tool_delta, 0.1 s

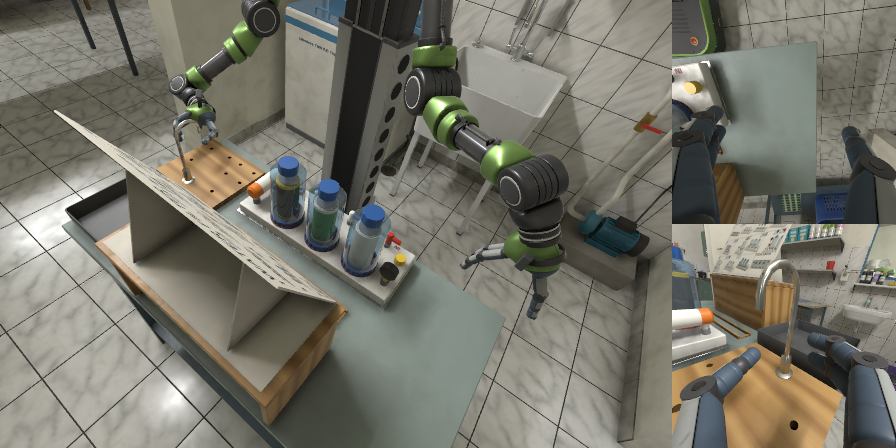R -351 634 834, 5 4 -100, -97 -22 -5, 51, tips 0 -35 146, 12 34 147, -12 33 147. L 394 541 336, 0 100 0, 67 1 -74, 126, tips 0 75 145, 12 -73 147, -12 -73 147. Base. Camera 750, 9 76 65, 99 -12 0

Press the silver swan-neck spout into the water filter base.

R500502518487501519499t500501500i500500500m500501499 L500500500t500500500i500500500m500500500 B500500500
